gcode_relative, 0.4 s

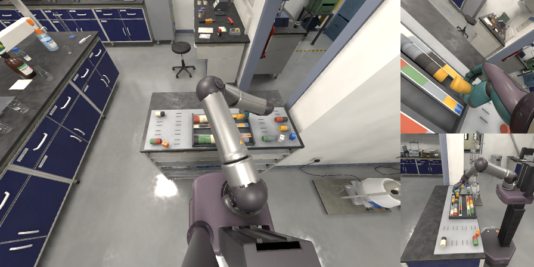R 557 -155 90, 2 1 -100, 99 15 2, 30, tips 15 25 124, 23 69 125, 6 69 125, -10 42 56, -22 42 51. Base. Camera 11 152 797, 51 -2 -86, -4 -100 0

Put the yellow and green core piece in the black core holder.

G91 G1 X4.5 Y8.6 Z-2.6 A-0.3 B0.4 C-4.3 S14.8
